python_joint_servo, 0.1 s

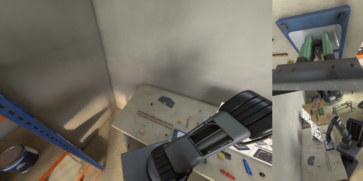R joints 86 28 133 8 18 40, 92 -319 909, 4 0 -100, -74 68 -3, 22. Torso joints 582. Base. Camera 20 145 1615, 71 -19 -68, -26 -97 0
arm.servo_j([1.494, 0.493, 2.330, 0.134, 0.316, 0.692])
arm.gripper.move(0.022)
torso.move(0.582)
base.move(0.000, 0.000, 0.000)

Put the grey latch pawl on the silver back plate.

arm.servo_j([1.463, 0.507, 2.327, -0.045, 0.304, 0.893])
arm.gripper.move(0.000)
